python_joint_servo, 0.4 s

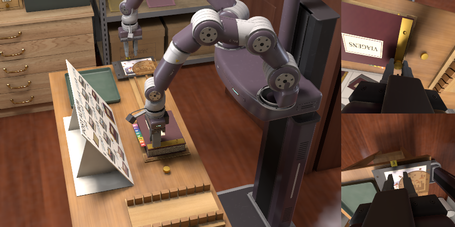R joints 46 45 24 77 1 34 46, 376 -514 925, 0 1 -100, -100 5 0, 28. L joints -16 34 33 86 0 28 -167, 451 79 933, 0 0 -100, 4 100 0, 24. Torso joints 794. Base. Camera 842 1344 2129, -26 -73 -63, -95 32 2
right.servo_j([0.802, 0.781, 0.419, 1.350, 0.010, 0.595, 0.807])
right.gripper.move(0.028)
left.servo_j([-0.271, 0.590, 0.571, 1.497, 0.002, 0.485, -2.915])
left.gripper.move(0.024)
torso.move(0.794)
base.move(0.000, 0.000, 0.000)

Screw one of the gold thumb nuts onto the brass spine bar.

right.servo_j([0.803, 0.781, 0.419, 1.349, 0.010, 0.596, 0.806])
left.servo_j([-0.273, 0.594, 0.571, 1.495, -0.003, 0.488, -2.889])
left.gripper.move(0.033)
base.move(0.000, 0.000, 0.001)
